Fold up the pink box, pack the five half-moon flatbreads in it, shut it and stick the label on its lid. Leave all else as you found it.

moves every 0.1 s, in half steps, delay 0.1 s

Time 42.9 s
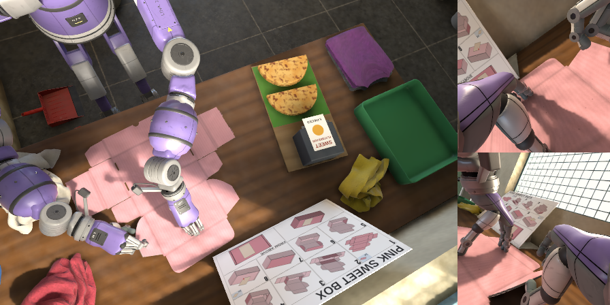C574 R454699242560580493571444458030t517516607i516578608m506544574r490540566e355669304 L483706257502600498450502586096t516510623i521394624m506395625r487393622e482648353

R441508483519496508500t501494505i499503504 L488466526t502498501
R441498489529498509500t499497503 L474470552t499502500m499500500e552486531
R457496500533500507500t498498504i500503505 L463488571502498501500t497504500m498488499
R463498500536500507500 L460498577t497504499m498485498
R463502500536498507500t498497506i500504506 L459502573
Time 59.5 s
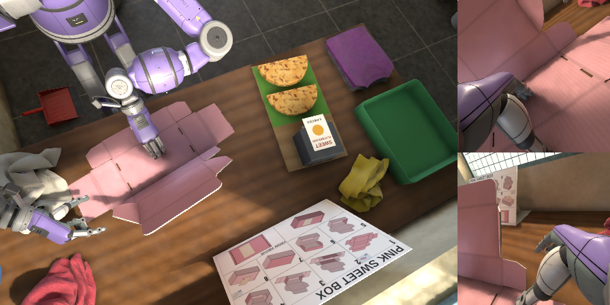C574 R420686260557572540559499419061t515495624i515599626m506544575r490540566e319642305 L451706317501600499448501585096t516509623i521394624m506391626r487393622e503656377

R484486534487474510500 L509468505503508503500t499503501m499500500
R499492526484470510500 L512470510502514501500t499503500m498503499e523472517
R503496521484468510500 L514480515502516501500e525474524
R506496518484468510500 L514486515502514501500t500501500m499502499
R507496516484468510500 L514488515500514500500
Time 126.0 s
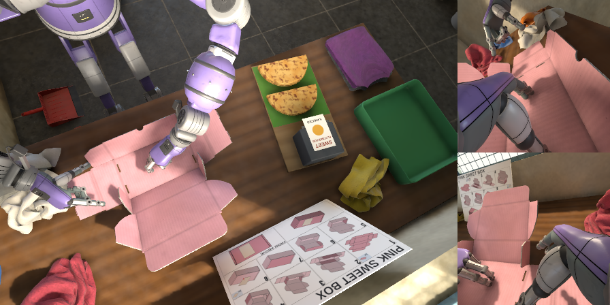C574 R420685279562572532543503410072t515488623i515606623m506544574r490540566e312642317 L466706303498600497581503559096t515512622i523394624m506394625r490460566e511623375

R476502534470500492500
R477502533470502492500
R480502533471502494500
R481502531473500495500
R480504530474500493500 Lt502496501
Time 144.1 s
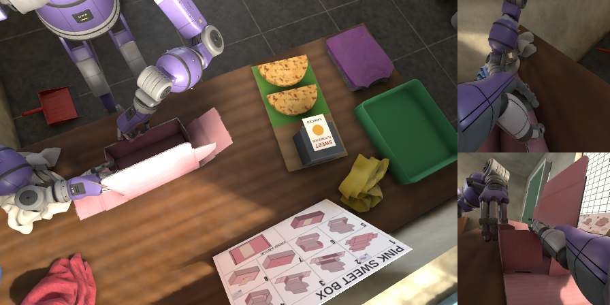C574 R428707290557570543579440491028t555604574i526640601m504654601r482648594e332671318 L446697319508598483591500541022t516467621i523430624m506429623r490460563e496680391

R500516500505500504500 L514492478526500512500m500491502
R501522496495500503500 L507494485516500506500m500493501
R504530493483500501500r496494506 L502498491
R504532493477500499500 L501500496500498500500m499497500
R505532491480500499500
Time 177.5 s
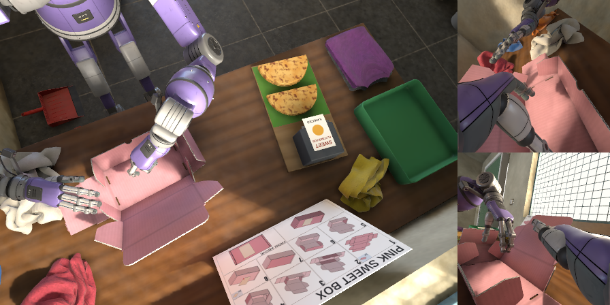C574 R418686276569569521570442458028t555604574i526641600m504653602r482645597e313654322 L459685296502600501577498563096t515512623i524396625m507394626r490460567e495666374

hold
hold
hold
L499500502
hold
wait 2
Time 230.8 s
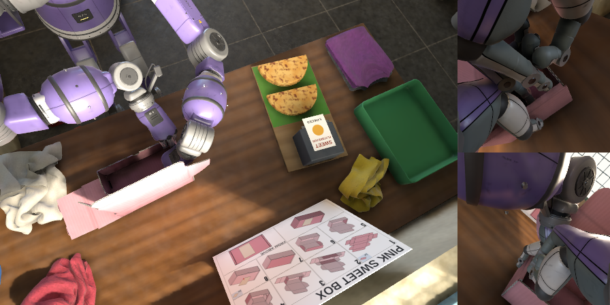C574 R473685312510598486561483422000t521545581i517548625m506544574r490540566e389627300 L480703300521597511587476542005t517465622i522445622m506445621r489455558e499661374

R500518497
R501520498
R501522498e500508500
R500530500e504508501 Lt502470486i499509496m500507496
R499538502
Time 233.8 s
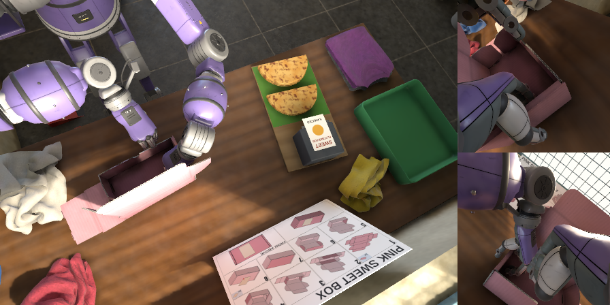C574 R462675309511598487561483423000t521544581i518548625m506543574r490540566e376620297 L480704301521597512587476543038t515481625i523430625m506428625r490461566e499662374

Li501493501m501497501r500500502
Li501493501m501496501
Li501492501
Li501492501
R494498498 Lt500497500i501498501m500501501r500500498
R466490481500494500500 L500504500499498504500t500494499i500501500m500502500r500500497
R435480465500488500500e405488495 L503502500495496509500t501488498i500505499m499505499r500500497
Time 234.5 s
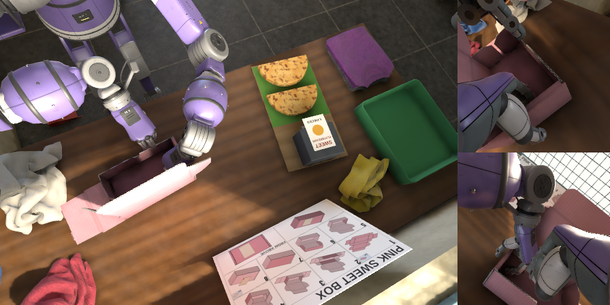C574 R459674307511598487562483424000t521544581i518548625m506543574r490540566e372620296 L480704300519597511587478543036t515479624i524429625m507427625r490460567e499662374

R420476458500484500500e381486501 L504502501494494510500t500499500i500500499m500501500r500500499
R423478458500486500500e383488510 L504498501494494510500i500499500
R425482452501490496500e381498519 L504498501494496510500
R431484446503494490500e383506529 L504496498494496510500
R433490440506500487500e392512534 L504500501495494512500
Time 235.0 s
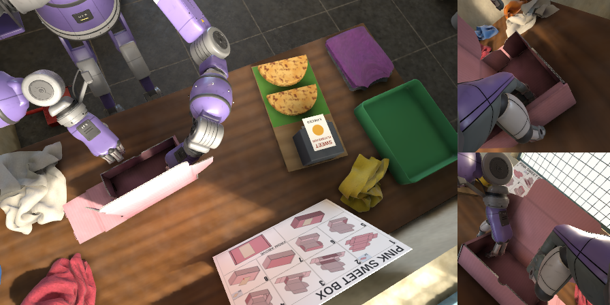C574 R438669294516598489570481431000t521544581i518548625m506543574r490540566e339619300 L481704300509599506587489548033t515477624i524429625m507429625r490460566e501665378

R437486435506504484500 L506494500494494510500
R440490435507504482500 L504500501494496510500
R444488436504504483500 L504498501494496510500
R466494460502504489500
hold
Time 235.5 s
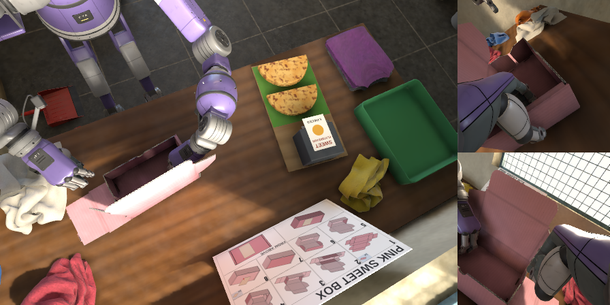C574 R424666279530595492564474428000t521544581i518548625m506543574r490540566e319622310 L481703300501600502585498552036t515479625i524429625m507429625r490460566e502667381

hold
R500500500 Li500502500m500503500
Li500504500m500505500
R500500500 Lm500505500
Li500504500m500505500
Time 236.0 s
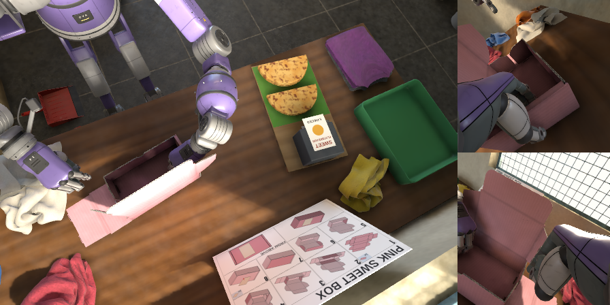C574 R424666279530595492564474428000t521544581i518548625m506543574r490540566e319623310 L481703300501600502585498552032t515479625i524432625m507433625r490460566e502667381

Li500504500m500505500
Li500504500m500505500
Li500504500m500506500
Li500504500m500506500
Li500504500m500506500
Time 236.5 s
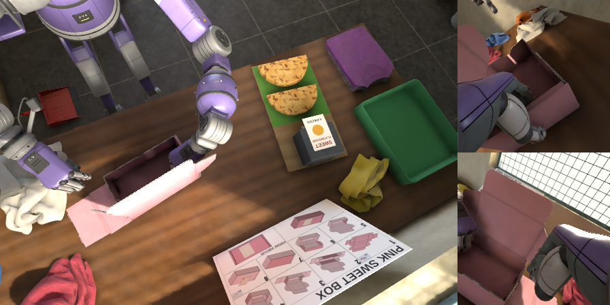C574 R424666279530595492564474428000t521544581i518548625m506543574r490540566e319623310 L481703300501600502585498552025t515479625i524438625m507441626r490460566e502667381

Li500504500m500506500
Li500504500m500506500
Li500504500m500505500
Li500505500
Li500505500
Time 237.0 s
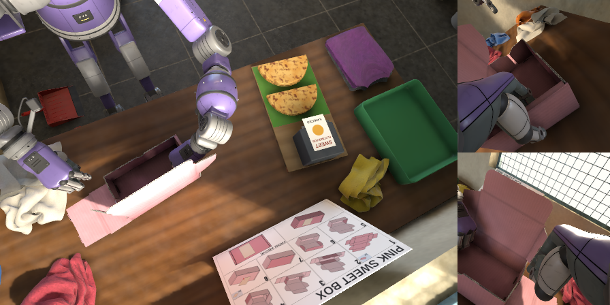C574 R424666279530595492564474428000t521544581i518548625m506543574r490540566e319623310 L481703300501600502585498552018t515479625i524444625m507449626r490460566e502667381

Li500505500
Lt500492499i500501499m499503499
Lt501480496i498505497m499508496r500500498
Lt503467490i497511494m498514492r500500497
Lt504461484i496515493m498516490r500500497
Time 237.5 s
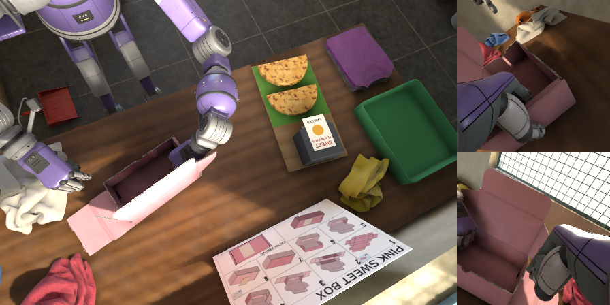C574 R424666279530595492564474428000t521544581i518548625m506543574r490540566e319623310 L481704300501600502585498552005t517471624i523449624m506454624r490459565e502667381

Lt502466485i497515492m498515490r500500497
Lt502464484i495518492m497517490r500500497
Li494516493r500500497
Li497518492r500500497
Lt501465484r500499497
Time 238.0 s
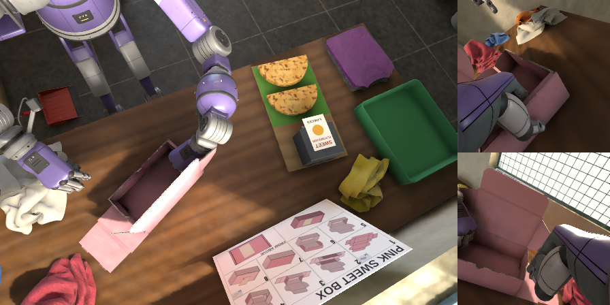C574 R424666279530595492564474428000t521544581i518548625m506543574r490540566e319623310 L481703300501600501585499552003t518471624i522450625m506455624r490459560e502667381

L500500500
hold
Lt500463483i495516491r500499497
hold
R499500502 L499500502
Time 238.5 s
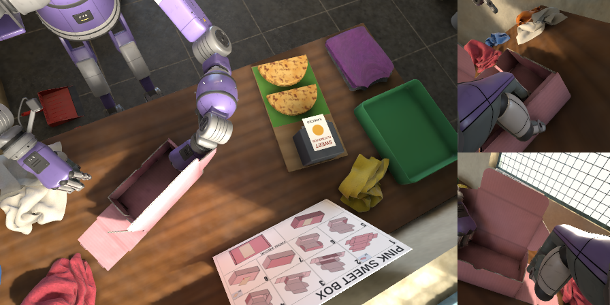C574 R424666279530595492564474428000t521544581i518548625m506543574r490540566e319623310 L481703300501600502585498552003t518471624i523451624m506456624r490457557e502667381

hold
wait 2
Rt500500502i499503501m500500501 L500500500499498502500t499463483m498514490r500500499
Rt499498517i499517504m500501511
Rt496481538i501531505m499514535
Rt495458541i504546501m499537547
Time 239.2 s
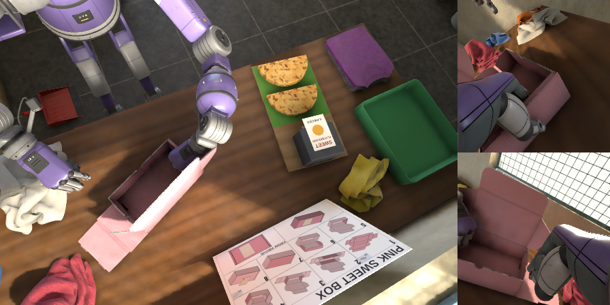C574 R424666279530595492564474428000t521544590i517558627m506543581r490540566e319623310 L481703300500600502585499553003t518471624i523451624m506456624r490457557e502667382

Rt495447525i506538497m500558537
Rt498462507i505525496m501545517
Rt499479498i504515496m501527502 Lt498463483
Ri502510497m501512499
Rm501507500
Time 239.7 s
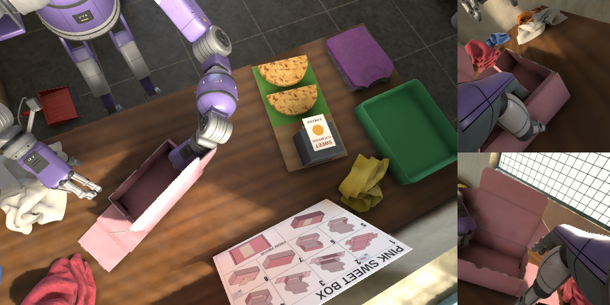C574 R424666279530595492564474428096t515490624i523600626m506601625r490540566e319623310 L481703300500600502585499553003t518471624i523451624m506456624r490457557e502667382

hold
L509498508501502498500
L524496521504504495500
L538494530502504494500
L541496535500504497500t497464484
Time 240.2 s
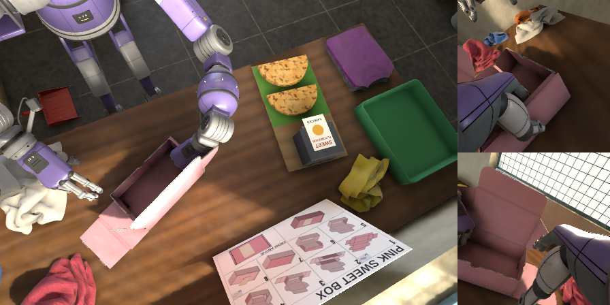C574 R424666279530595492564474428096t515488623i524603625m507607625r490540566e319623310 L485703303503600503586496551003t517471624i523451624m506456624r490457556e504666384

L543498536500504500500
L543500536500506500500
L541498535500506500500
L542498534500504500500
L542500534499504502500
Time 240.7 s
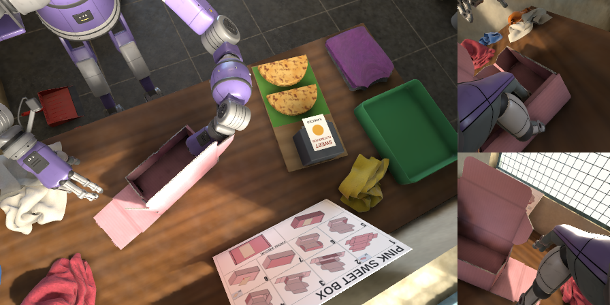C574 R424666279530595492564474428096t515488623i524603625m507607625r490540566e319623310 L496702313504600503588495547003t517471624i523451624m506456624r490457556e510665392

L543502536502504501500
L531502529500504503500
L517502514498502506500t496463483m498514491
L505502504498500506500
L500500500497500503500
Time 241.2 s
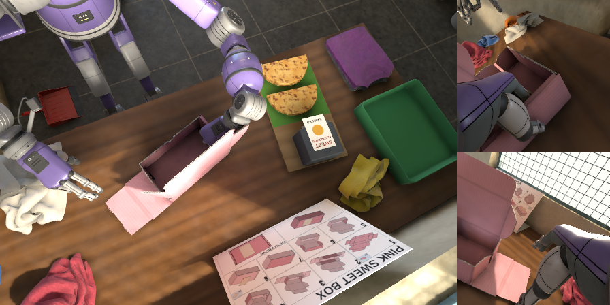C574 R424666279530595492564474428096t515488623i524603625m507607625r490540566e319623310 L504703320501600502589498545003t517471624i523451624m506455624r490457556e512664397

L500500500
hold
hold
R502504504497490497500t500510501i500496500m500494500 L500500500500504500500
R501508508494480498500t500516501i500490500m500489500 L500498500500508500500
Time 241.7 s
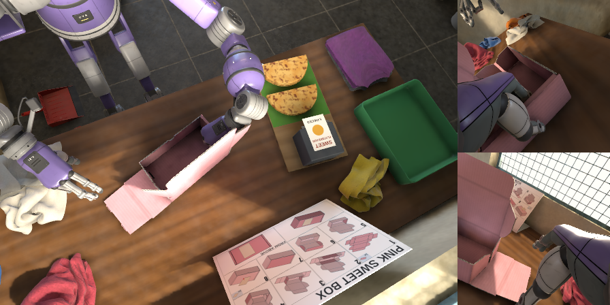C574 R424666279531595492566473430096t515490623i523602626m507606625r490540566e318623310 L504703320500600502590499544003t517471624i523451624m506455624r490457556e512664397

R501510508493476496500t500515501i500491500m500488500 L498498499499508502500
R501508508492476493500t500512500m500488500 L500498497499508502500
R502510507492476493500t500513500i500494499m500488500 L501500498500508500500
R502512507494474495500t500507500i500490500m500488500e492498506 L500500500500508500500
R501512508493474496500t500506500i500489500m500488500e493494505 L499500502500508500500
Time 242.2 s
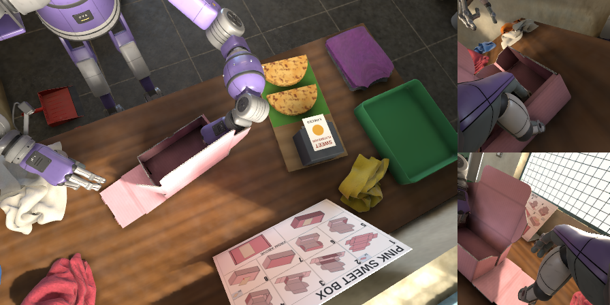C574 R425669282536593494579466449060t515512624i523587626m507586625r490540566e315624313 L504703320500600502593499537003t517471624i523451624m506455624r490457556e511663394

R501508508494476495500t500504500i500490500m500495500 L498498499499508502500
R500510506494476495500i500496500m500495500 L500500500499508502500
R500510503495476493500t500503500i500496500 L500498500499508502500
R496512499495476493500t500505499i500497499m500495499r500500499 L500500500499508502500
R494514492497476492500t500501500i500498500m500499500r500501500 L501498498497508503500t495464483i496515492
